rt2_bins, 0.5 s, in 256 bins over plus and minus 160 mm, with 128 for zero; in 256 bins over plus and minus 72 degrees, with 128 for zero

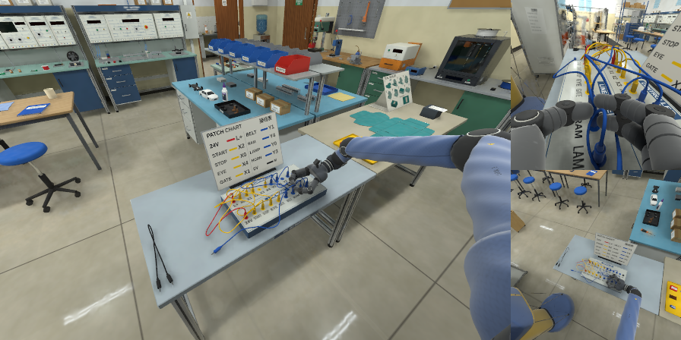R 794 -355 83, -18 92 -35, 98 19 0, 2, tips 0 -15 159, 15 6 160, -15 12 160. Base. Head -13 38. Camera 141 -28 751, 76 -17 -62, -22 -97 0

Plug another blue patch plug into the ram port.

0 128 128 128 128 128 128 255 128 133 124 128 123 125 128 123 125 128 128 128 128 128
